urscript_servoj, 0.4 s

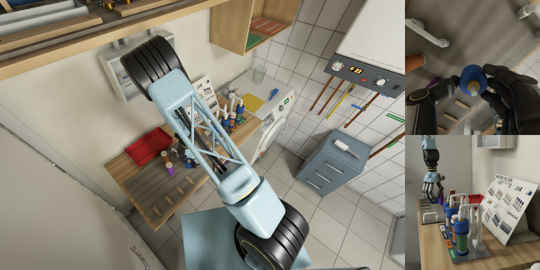R joints -36 52 -19 121 60 17 74, 558 170 106, 0 0 -100, -34 -94 0, 53, tips 0 -37 176, 30 28 177, 0 39 178, -30 28 177. Torso joints 780. Camera 14 190 1045, 61 -12 -78, -19 -98 0
servoj([-0.6206, 0.9035, -0.3335, 2.1123, 1.0517, 0.2977, 1.2903])
rq_move(167)
set_thumb([0.000, -0.037, 0.176])
set_index([0.030, 0.028, 0.177])
set_middle([0.000, 0.039, 0.178])
set_ring([-0.030, 0.028, 0.177])
set_torso([0.780])

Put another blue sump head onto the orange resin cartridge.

servoj([-0.5874, 0.8557, -0.4935, 2.0463, 0.9030, 0.4672, 1.3136])
rq_move(191)
set_thumb([0.000, -0.028, 0.174])
set_middle([0.000, 0.028, 0.176])
